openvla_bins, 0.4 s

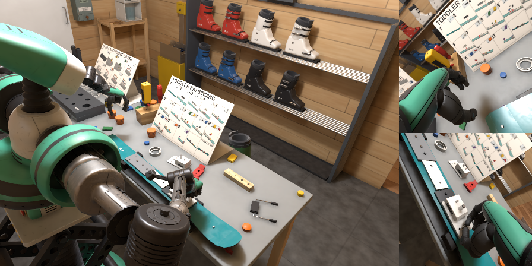R -50 243 975, -4 86 51, 24 -49 84, 0, tips 17 41 106, 18 60 107, 6 44 68, -10 41 60, -21 40 55. L -381 -105 1296, -5 83 55, -71 36 -61, 52, tips 15 -13 124, 24 -80 125, 6 -80 126, -10 -40 66, -21 -39 59. Base. Camera 817, 5 -83 -55

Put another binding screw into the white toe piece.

127 129 128 128 128 128 0 128 128 128 128 128 128 128 128 128 128 128 128 128 128 128 128 128 128 128 128 128 137 128 128 128 128 128 128 128 128 128 128 128 128 128 128 128 128 128 128
